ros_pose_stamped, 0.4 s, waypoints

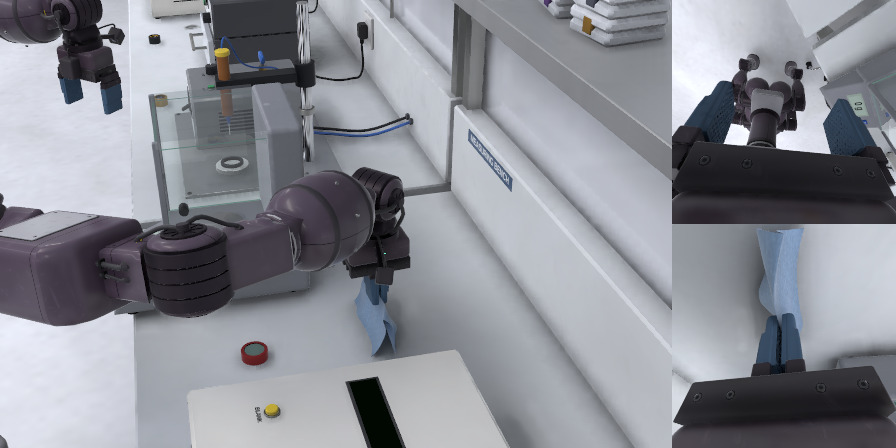R 556 -666 71, 1 -1 -100, -75 66 -1, 2. L 610 -18 248, 0 0 -100, 0 -100 0, 94. Camera -425 -1256 847, 72 49 -49, 55 -84 -3
right_pose: {position: {x: 0.5564, y: -0.6659, z: 0.0712}, orientation: {x: -0.414, y: 0.910, z: -0.005, w: 0.002}}
right_gripper: {position: 0.0020}
left_pose: {position: {x: 0.6098, y: -0.0176, z: 0.2478}, orientation: {x: 1.000, y: 0.000, z: 0.000, w: 0.000}}
left_gripper: {position: 0.0940}

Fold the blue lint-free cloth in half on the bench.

right_pose: {position: {x: 0.5611, y: -0.6692, z: 0.0871}, orientation: {x: -0.411, y: 0.904, z: -0.106, w: 0.043}}
right_gripper: {position: 0.0000}
left_pose: {position: {x: 0.6094, y: -0.0176, z: 0.2478}, orientation: {x: 1.000, y: 0.000, z: 0.000, w: 0.000}}
